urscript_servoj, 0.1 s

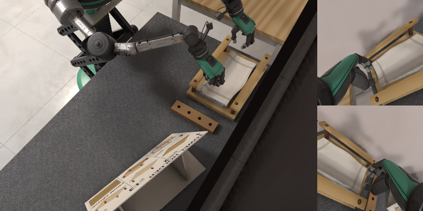R joints 81 18 -57 63 40 -76 37, 705 -100 140, 0 0 -100, 100 0 0, 26, tips 15 26 124, 24 67 125, 7 67 125, -10 40 66, -21 39 59. L joints 96 27 -86 64 63 -64 42, 708 136 140, 0 0 -100, -100 0 0, 26, tips 15 -26 124, 23 -67 126, 7 -67 125, -10 -40 66, -21 -39 59. Torso joints 231. Base. Camera 924 -774 1077, -30 42 -86, 82 57 0
servoj([1.4109, 0.3057, -0.9926, 1.1004, 0.6994, -1.3185, 0.6395]) # right
rq_move(187) # right
set_thumb([0.015, 0.026, 0.124]) # right
set_index([0.024, 0.067, 0.125]) # right
set_middle([0.007, 0.067, 0.125]) # right
set_ring([-0.010, 0.040, 0.066]) # right
set_little([-0.021, 0.039, 0.059]) # right
servoj([1.6841, 0.4641, -1.4996, 1.1142, 1.1080, -1.1108, 0.7368]) # left
rq_move(187) # left
set_thumb([0.015, -0.026, 0.124]) # left
set_index([0.023, -0.067, 0.126]) # left
set_middle([0.007, -0.067, 0.125]) # left
set_ring([-0.010, -0.040, 0.066]) # left
set_little([-0.021, -0.039, 0.059]) # left
set_torso([0.231])
set_base([0.000, 0.000, 0.0000])

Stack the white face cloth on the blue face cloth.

servoj([1.3987, 0.3592, -0.9829, 1.2119, 0.6939, -1.3611, 0.6694]) # right
rq_move(144) # right
set_thumb([0.015, 0.016, 0.124]) # right
set_index([0.024, 0.078, 0.125]) # right
set_middle([0.007, 0.078, 0.125]) # right
set_ring([-0.010, 0.041, 0.065]) # right
set_little([-0.021, 0.040, 0.059]) # right
servoj([1.6959, 0.5397, -1.4919, 1.2263, 1.0943, -1.1283, 0.7721]) # left
rq_move(141) # left
set_thumb([0.015, -0.015, 0.124]) # left
set_index([0.023, -0.079, 0.126]) # left
set_middle([0.007, -0.078, 0.125]) # left
set_base([0.000, 0.000, -0.0001])
